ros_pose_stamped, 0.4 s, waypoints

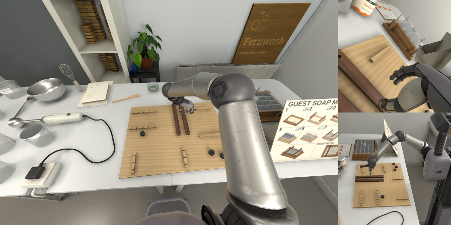R 553 -149 70, 0 -1 -100, 0 -100 1, 40, tips 12 13 104, 20 66 105, 5 65 105, -8 34 56. Base. Head -6 49. Camera 129 -9 564, 66 -6 -75, -10 -100 0
pose: {position: {x: 0.5526, y: -0.1488, z: 0.0705}, orientation: {x: 1.000, y: -0.002, z: -0.001, w: 0.004}}
gripper: {position: 0.0402}
thumb: {thumb_x: 0.0124, thumb_y: 0.0128, thumb_z: 0.1045}
index: {index_x: 0.0203, index_y: 0.0658, index_z: 0.1053}
middle: {middle_x: 0.0055, middle_y: 0.0654, middle_z: 0.1049}
ring: {ring_x: -0.0079, ring_y: 0.0340, ring_z: 0.0555}
base: {forward: 0.0000, left: 0.0000, turn_left: 0.000}
head: {pan: -0.098, tilt: 0.850}

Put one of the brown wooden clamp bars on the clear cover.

pose: {position: {x: 0.5537, y: -0.1474, z: 0.0518}, orientation: {x: 1.000, y: -0.002, z: 0.000, w: 0.003}}
gripper: {position: 0.0404}
thumb: {thumb_x: 0.0125, thumb_y: 0.0143, thumb_z: 0.1045}
index: {index_x: 0.0198, index_y: 0.0648, index_z: 0.1053}
middle: {middle_x: 0.0055, middle_y: 0.0655, middle_z: 0.1048}
ring: {ring_x: -0.0084, ring_y: 0.0339, ring_z: 0.0550}
base: {forward: -0.0001, left: 0.0000, turn_left: 0.000}
